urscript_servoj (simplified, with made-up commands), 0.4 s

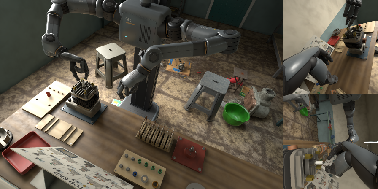R joints 62 82 -78 103 -16 48 36, 536 -110 247, 49 53 -69, -56 80 22, 10, tips 17 28 124, 25 65 125, 6 44 75, -13 40 66. L joints 75 90 -76 138 71 -47 41, 505 143 243, 0 0 -100, -83 56 0, 47, tips 17 -15 124, 26 -78 125, 6 -78 125, -13 -40 66. Torso joints 687. Base. Camera 1014 399 832, -65 -24 -72, -43 90 9
right: servoj([1.0885, 1.4249, -1.3531, 1.8008, -0.2875, 0.8346, 0.6262])
right: rq_move(229)
right: set_thumb([0.017, 0.028, 0.124])
right: set_index([0.025, 0.065, 0.125])
right: set_middle([0.006, 0.044, 0.075])
right: set_ring([-0.013, 0.040, 0.066])
left: servoj([1.3113, 1.5736, -1.3199, 2.4026, 1.2445, -0.8200, 0.7070])
left: rq_move(130)
left: set_thumb([0.017, -0.015, 0.124])
left: set_index([0.026, -0.078, 0.125])
left: set_middle([0.006, -0.078, 0.125])
left: set_ring([-0.013, -0.040, 0.066])
set_torso([0.687])
set_base([0.000, 0.000, 0.0000])

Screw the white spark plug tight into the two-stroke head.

right: servoj([1.1306, 1.2783, -1.3836, 1.5767, -0.3274, 1.1375, 0.5252])
right: rq_move(228)
right: set_index([0.025, 0.066, 0.125])
left: servoj([1.3121, 1.5745, -1.3193, 2.4048, 1.2450, -0.8210, 0.7082])
left: rq_move(129)
left: set_thumb([0.016, -0.015, 0.124])
left: set_index([0.026, -0.079, 0.125])
left: set_middle([0.006, -0.079, 0.125])
set_base([0.000, 0.000, 0.0002])
